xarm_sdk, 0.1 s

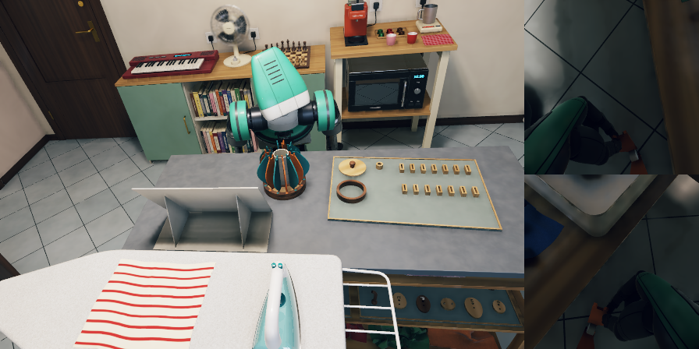R 441 -86 153, 23 62 -75, 6 -78 -63, 0, tips 15 40 124, 16 54 124, 7 45 63, -10 43 56, -22 41 51. L 424 83 156, 33 -57 -76, 17 -75 64, 0, tips 15 -39 125, 16 -53 125, 6 -45 62, -10 -43 56, -22 -42 51. Base. Camera 1666 -12 1764, -77 -7 -63, 2 99 -13
right.set_servo_cartesian([441.2, -85.7, 152.9, -140.1, -12.4, -5.5])
right.set_gripper_position(0)
right.move_thumb(15.2, 39.7, 123.7)
right.move_index(16.4, 54.3, 124.2)
right.move_middle(6.6, 45.1, 63.0)
right.move_ring(-10.1, 43.3, 55.7)
right.move_little(-21.9, 41.4, 51.3)
left.set_servo_cartesian([424.2, 83.4, 155.5, 139.9, -8.6, 20.2])
left.set_gripper_position(0)
left.move_thumb(15.3, -39.1, 124.6)
left.move_index(16.5, -53.1, 124.8)
left.move_middle(6.4, -44.9, 62.5)
left.move_ring(-10.3, -43.3, 56.0)
left.move_little(-22.0, -41.9, 50.8)
base.move(0.0, 0.0, 0.0)

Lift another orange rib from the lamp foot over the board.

right.set_servo_cartesian([437.1, -85.6, 158.0, -140.1, -12.4, -5.7])
right.move_thumb(16.0, 47.7, 121.1)
right.move_index(17.3, 46.7, 121.4)
right.move_middle(6.6, 45.1, 62.9)
right.move_ring(-10.3, 43.6, 55.4)
right.move_little(-21.5, 41.4, 51.4)
left.set_servo_cartesian([421.0, 83.1, 159.7, 139.6, -8.6, 19.7])
left.move_thumb(17.4, -51.1, 120.5)
left.move_index(18.5, -42.8, 120.8)
left.move_middle(6.4, -44.9, 62.4)
left.move_ring(-10.6, -42.8, 55.6)
left.move_little(-21.6, -41.8, 50.7)
